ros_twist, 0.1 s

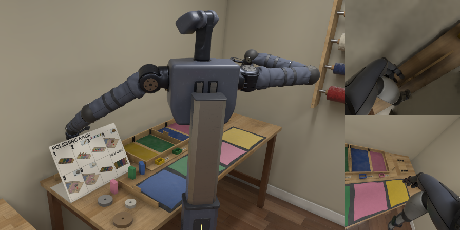R 420 -321 498, 0 0 -100, 100 0 0, 96, tips 15 -12 123, 21 106 124, 4 106 125, -13 107 122, -28 104 102. L 369 624 59, -31 -29 -91, -67 -61 42, 17, tips 15 -24 124, 15 -69 125, 6 -44 74, -10 -40 66, -21 -39 60. Base. Camera -1253 326 1009, 91 -14 -38, -14 -99 4

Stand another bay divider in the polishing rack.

right_twist: {linear: {x: 0.000, y: 0.000, z: 0.000}, angular: {x: 0.00, y: 0.00, z: 0.00}}
right_gripper: {position: 0.096}
right_thumb: {thumb_x: 0.000, thumb_y: 0.000, thumb_z: 0.000}
right_index: {index_x: 0.000, index_y: 0.000, index_z: 0.000}
right_middle: {middle_x: 0.000, middle_y: 0.000, middle_z: 0.000}
right_ring: {ring_x: 0.000, ring_y: 0.000, ring_z: 0.000}
right_little: {little_x: 0.000, little_y: 0.000, little_z: 0.000}
left_twist: {linear: {x: 0.010, y: 0.006, z: -0.006}, angular: {x: 0.00, y: 0.00, z: 0.00}}
left_gripper: {position: 0.018}
left_thumb: {thumb_x: 0.000, thumb_y: 0.000, thumb_z: 0.000}
left_index: {index_x: 0.001, index_y: 0.016, index_z: 0.000}
left_middle: {middle_x: 0.000, middle_y: 0.000, middle_z: 0.000}
left_ring: {ring_x: 0.000, ring_y: 0.000, ring_z: 0.000}
left_little: {little_x: 0.000, little_y: 0.000, little_z: 0.000}
cmd_vel: {linear: {x: 0.000, y: 0.000}, angular: {z: 0.00}}
